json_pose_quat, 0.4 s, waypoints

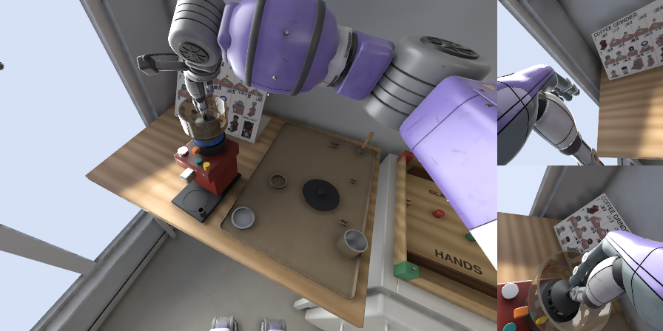R 479 123 299, 3 0 -100, 94 34 3, 2, tips 15 39 124, 24 54 125, 6 57 125, -10 43 56. L 353 449 425, 11 0 -99, -99 0 -11, 96, tips 15 12 123, 21 -106 124, 4 -106 125, -13 -107 122. Base. Head 1 51. Camera 76 2 580, 63 1 -78, 2 -100 0
{"right": {"position": [0.479, 0.123, 0.299], "rotation": [0.013, 0.575, 0.818, 0.007], "gripper": 0.002, "thumb": [0.015, 0.039, 0.124], "index": [0.024, 0.054, 0.125], "middle": [0.006, 0.057, 0.125], "ring": [-0.010, 0.043, 0.056]}, "left": {"position": [0.353, 0.449, 0.425], "rotation": [0.039, -0.705, 0.707, -0.038], "gripper": 0.096, "thumb": [0.015, 0.012, 0.123], "index": [0.021, -0.106, 0.124], "middle": [0.004, -0.106, 0.125], "ring": [-0.013, -0.107, 0.122]}, "base": [0.000, 0.000, 0.000], "head": [0.023, 0.892]}

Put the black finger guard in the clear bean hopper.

{"right": {"position": [0.477, 0.122, 0.290], "rotation": [0.008, 0.576, 0.818, 0.003], "gripper": 0.000, "thumb": [0.016, 0.047, 0.122], "index": [0.022, 0.050, 0.124], "middle": [0.006, 0.049, 0.122]}, "left": {"rotation": [0.036, -0.705, 0.707, -0.035]}}
